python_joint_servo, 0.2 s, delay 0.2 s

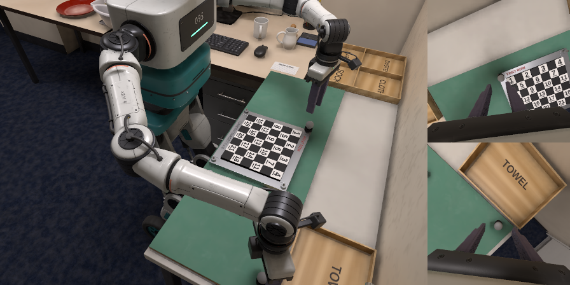R joints 77 50 -75 54 -100 89 -31, 562 -467 74, 0 0 -100, 57 -82 0, 76. L joints 85 23 -79 82 -97 97 44, 520 99 138, 1 0 -100, -24 -97 0, 40. Torso joints 359. Base. Camera 586 -760 788, -32 62 -72, 89 45 -1
right.servo_j([1.344, 0.865, -1.304, 0.944, -1.745, 1.559, -0.550])
right.gripper.move(0.076)
left.servo_j([1.475, 0.394, -1.386, 1.428, -1.692, 1.698, 0.776])
left.gripper.move(0.040)
torso.move(0.359)
base.move(0.000, 0.000, 0.000)

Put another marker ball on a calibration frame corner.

right.servo_j([1.344, 0.866, -1.304, 0.946, -1.745, 1.559, -0.548])
left.servo_j([1.469, 0.598, -1.360, 1.610, -1.651, 1.727, 0.681])
